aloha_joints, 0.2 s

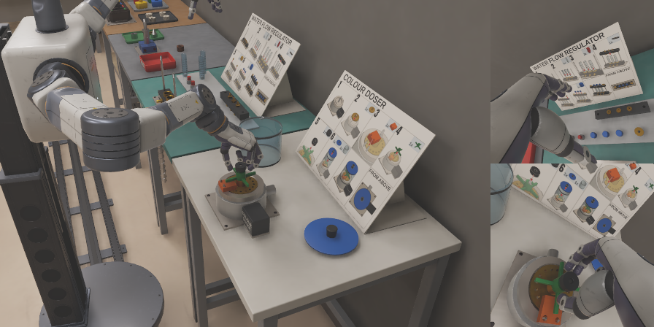R joints 115 68 -123 130 54 -63 75, 483 -264 135, -1 0 -100, 100 -4 -1, 36, tips 15 21 124, 24 72 125, 6 73 125, -10 40 64, -21 39 59. L joints 127 57 -92 116 84 -106 83, 478 277 384, 0 0 -100, -86 -52 0, 96, tips 15 12 123, 21 -106 124, 4 -106 125, -13 -107 122, -28 -104 102. Torso joints 714. Base. Camera 289 -1259 809, 17 82 -55, 98 -21 0
[2.221, 0.997, -1.602, 2.023, 1.458, -1.852, 1.451, 1.00, 0.015, 0.012, 0.123, 0.021, -0.106, 0.124, 0.004, -0.106, 0.125, -0.013, -0.107, 0.122, -0.028, -0.104, 0.102, 2.003, 1.184, -2.149, 2.274, 0.945, -1.093, 1.311, 0.38, 0.015, 0.021, 0.124, 0.024, 0.072, 0.125, 0.006, 0.073, 0.125, -0.010, 0.040, 0.064, -0.021, 0.039, 0.059, 0.714, 0.000, 0.000, 0.000]

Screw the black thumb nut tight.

[2.221, 0.997, -1.603, 2.022, 1.456, -1.851, 1.449, 1.00, 0.015, 0.012, 0.123, 0.021, -0.106, 0.124, 0.004, -0.106, 0.125, -0.013, -0.107, 0.122, -0.028, -0.104, 0.102, 2.020, 1.274, -2.160, 2.197, 1.171, -0.840, 0.728, 0.38, 0.015, 0.021, 0.124, 0.024, 0.072, 0.125, 0.006, 0.072, 0.125, -0.010, 0.040, 0.065, -0.021, 0.039, 0.060, 0.714, 0.000, 0.000, 0.000]
